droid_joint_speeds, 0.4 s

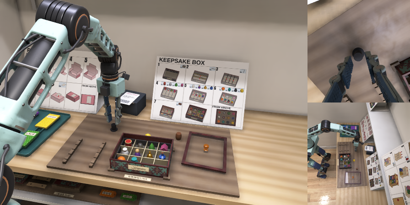R joints 1 50 15 76 -14 57 20, 625 80 72, 0 0 -100, -7 -100 0, 31. Torso joints 354. Base. Camera -121 -385 626, 82 31 -48, 36 -93 2

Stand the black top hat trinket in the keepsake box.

[-0.01, 0.05, -0.01, 0.01, -0.01, -0.07, 0.01, 0.78, 0.000, 0.000, 0.000, 0.000]
